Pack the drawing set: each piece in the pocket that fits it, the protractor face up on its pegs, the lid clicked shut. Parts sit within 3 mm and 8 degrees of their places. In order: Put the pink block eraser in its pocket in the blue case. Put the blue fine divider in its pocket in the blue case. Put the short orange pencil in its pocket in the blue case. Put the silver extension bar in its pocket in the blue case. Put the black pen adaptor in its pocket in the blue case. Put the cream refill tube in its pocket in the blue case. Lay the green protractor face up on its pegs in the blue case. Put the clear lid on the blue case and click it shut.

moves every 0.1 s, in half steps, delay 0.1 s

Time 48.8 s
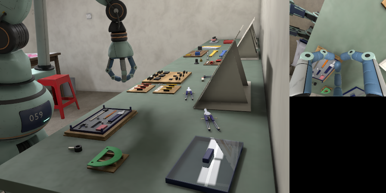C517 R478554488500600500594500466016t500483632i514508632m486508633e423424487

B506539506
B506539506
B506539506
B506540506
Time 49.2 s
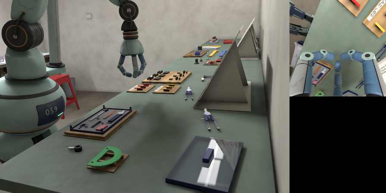C517 R488554503500600500595500468016t500483632i514508632m486508633e433424501

B506540506
B506539506
B506538506
B506537505
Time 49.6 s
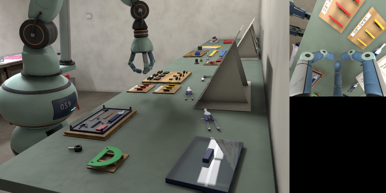C517 R498554519500600500595500470016t500483632i514508632m486508633e443424516

B506537505
B505535505
B505533505
B505531505
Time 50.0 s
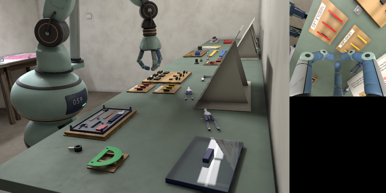C517 R507554534500600500596500471016t500483632i514508632m486508633e452424530

B504529505
B504527504
B504525503
B504522503
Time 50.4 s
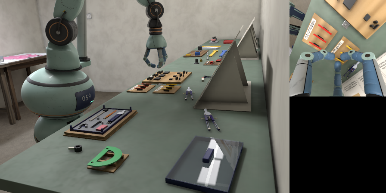C517 R514554546500600500596500473016t500483632i514508632m486508633e459424541

B503519503
B502516503
B502513502
B502510501
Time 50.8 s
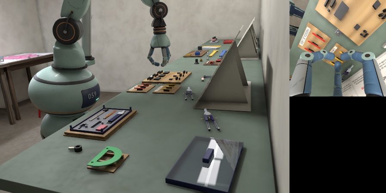C517 R519554554500600500596500473016t500483632i514508632m486508633e463424549

B501507501
B500504501
hold
hold
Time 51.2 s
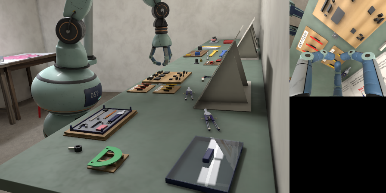C517 R520554557500600500597500474016t500483632i514508632m486508633e465424552

hold
hold
hold
R498500486500496500500t500495500i505502500m495502500
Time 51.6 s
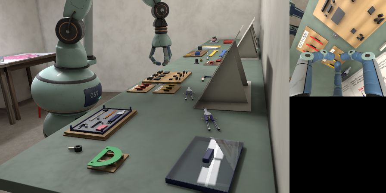C517 R520554557500600500597500474016t500483632i514508632m486508633e465424552

R495500466500492500500t500494500i506503500m494503500
R493500433500484500500
R489500407500476500500
R480500387500472500500t500499500
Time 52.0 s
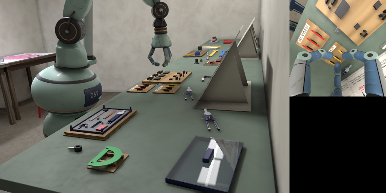C517 R519554550500600500598500480027t500478632i519510632m482511632e464424549

R471498377500468500500
R463498373498466501500
R458500375498468501500
R451500379498468501500
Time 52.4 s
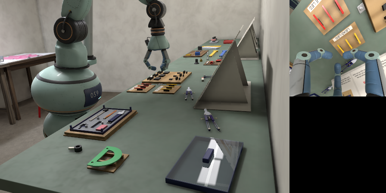C517 R514553524500600501600500503029t500477632i520511632m480511633e461423540

R446500383498468501500
R440500385498466501500
R436500386498466501500
R436500386498468501500
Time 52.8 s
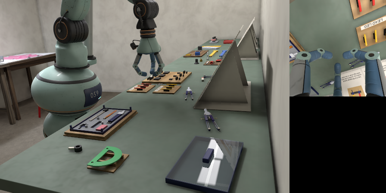C517 R502553499500600501596500528029t500477632i520511632m480511633e457424531

R437502388496468501500
R434504387496466501500
R434502387498468501500
R436500384499468503500
